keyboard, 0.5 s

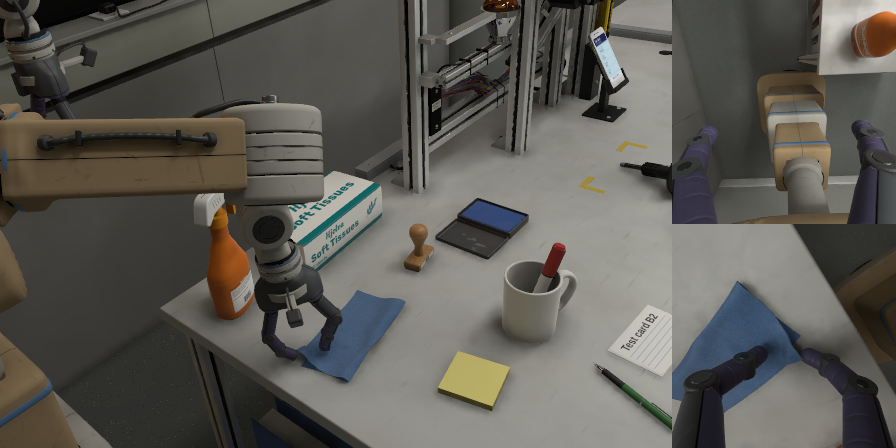R -101 673 696, 12 99 2, -98 12 -16, 31, tips 0 -24 146, 0 24 147. L -443 418 880, 0 100 0, 75 0 -66, 126, tips 0 75 146, 0 -74 147. Camera 693, -5 55 83, 100 9 0

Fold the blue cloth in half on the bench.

R> x19 thumb 0 8 0 index 0 -8 0
